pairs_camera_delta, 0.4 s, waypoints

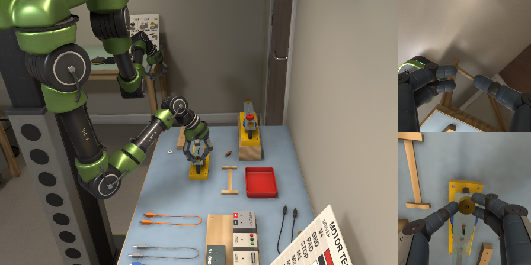R -3 95 1313, 5 85 52, -99 10 -7, 18, tips 0 -17 145, 12 19 147, -12 17 147. L -230 -297 1906, 5 86 51, 88 -28 38, 22, tips 0 20 130, 12 -19 130, -12 -19 131. Base. Camera 851, -5 -86 -51

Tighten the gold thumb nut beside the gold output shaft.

R: position x=+0 y=+0 z=-1 rotation rx=+1.0 ry=+15.9 rz=+9.6 grip=-15 thumb thumb_x=+0 thumb_y=+5 thumb_z=-1 index index_x=+0 index_y=-5 index_z=-1 middle middle_x=+0 middle_y=-5 middle_z=-1 | L: position x=+0 y=+0 z=+0 grip=+1 thumb thumb_x=+0 thumb_y=+0 thumb_z=+0 index index_x=+0 index_y=+0 index_z=+0 middle middle_x=+0 middle_y=+0 middle_z=+0 | base forward=+0 left=+0 turn_left=+0.0
